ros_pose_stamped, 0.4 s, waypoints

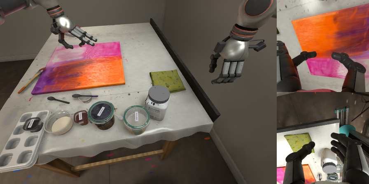R 498 -298 203, 0 0 -100, -99 -10 0, 44, tips 0 -32 145, 23 30 146, 0 30 146, -23 30 146. L 721 326 192, -1 -21 -98, 5 98 -21, 37, tips 0 32 131, 23 -101 131, 0 -23 130, -23 -101 131. Base. Camera 127 -1 516, 66 1 -75, 1 -100 0
right_pose: {position: {x: 0.4984, y: -0.2983, z: 0.2027}, orientation: {x: -0.743, y: 0.670, z: 0.001, w: 0.001}}
right_gripper: {position: 0.0442}
right_thumb: {thumb_x: 0.0000, thumb_y: -0.0317, thumb_z: 0.1446}
right_index: {index_x: 0.0230, index_y: 0.0303, index_z: 0.1463}
right_middle: {middle_x: 0.0000, middle_y: 0.0303, middle_z: 0.1465}
right_ring: {ring_x: -0.0230, ring_y: 0.0302, ring_z: 0.1465}
left_pose: {position: {x: 0.7207, y: 0.3256, z: 0.1916}, orientation: {x: -0.024, y: -0.994, z: 0.105, w: 0.004}}
left_gripper: {position: 0.0372}
left_thumb: {thumb_x: 0.0000, thumb_y: 0.0316, thumb_z: 0.1306}
left_index: {index_x: 0.0230, index_y: -0.1011, index_z: 0.1305}
left_middle: {middle_x: 0.0000, middle_y: -0.0233, middle_z: 0.1303}
left_ring: {ring_x: -0.0230, ring_y: -0.1005, ring_z: 0.1311}
base: {forward: 0.0000, left: 0.0000, turn_left: 0.000}

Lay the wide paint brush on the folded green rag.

right_pose: {position: {x: 0.4990, y: -0.2968, z: 0.2027}, orientation: {x: -0.743, y: 0.670, z: 0.001, w: 0.000}}
right_gripper: {position: 0.0440}
right_thumb: {thumb_x: 0.0000, thumb_y: -0.0318, thumb_z: 0.1445}
right_index: {index_x: 0.0230, index_y: 0.0304, index_z: 0.1462}
right_middle: {middle_x: 0.0000, middle_y: 0.0298, middle_z: 0.1464}
right_ring: {ring_x: -0.0230, ring_y: 0.0297, ring_z: 0.1464}
left_pose: {position: {x: 0.7213, y: 0.3271, z: 0.1904}, orientation: {x: -0.024, y: -0.994, z: 0.106, w: 0.005}}
left_gripper: {position: 0.0335}
left_thumb: {thumb_x: 0.0000, thumb_y: 0.0269, thumb_z: 0.1291}
left_index: {index_x: 0.0230, index_y: -0.1025, index_z: 0.1287}
left_middle: {middle_x: 0.0000, middle_y: -0.0246, middle_z: 0.1304}
left_ring: {ring_x: -0.0230, ring_y: -0.1026, ring_z: 0.1285}
base: {forward: -0.0220, left: 0.1154, turn_left: -0.030}
